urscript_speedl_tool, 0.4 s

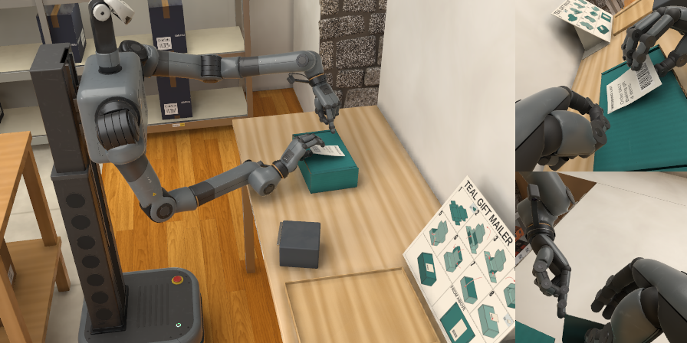R 158 1103 1713, 81 23 54, 25 -97 4, 21, tips 16 27 123, 25 63 125, 6 65 124, -15 69 121. L 206 1096 1847, 3 100 -6, -55 6 83, 0, tips 35 -77 95, 29 -105 124, 6 -40 65, -13 -38 59. Base. Camera 2021, -2 57 82, 100 3 0

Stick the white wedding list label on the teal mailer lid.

speedl(in_tool([0.000, 0.000, 0.000, 0.00, 0.00, 0.00]), a=5) # right
rq_move(200) # right
set_thumb([0.002, 0.005, 0.003]) # right
set_index([0.000, 0.000, 0.000]) # right
set_middle([0.000, 0.000, 0.000]) # right
set_ring([0.000, -0.010, 0.000]) # right
speedl(in_tool([0.000, 0.000, 0.000, 0.00, 0.00, 0.00]), a=5) # left
rq_move(255) # left
set_thumb([0.000, 0.000, 0.000]) # left
set_index([0.000, 0.000, 0.000]) # left
set_middle([0.000, 0.000, 0.000]) # left
set_ring([0.000, 0.000, 0.000]) # left
set_base([0.000, 0.000, 0.000])
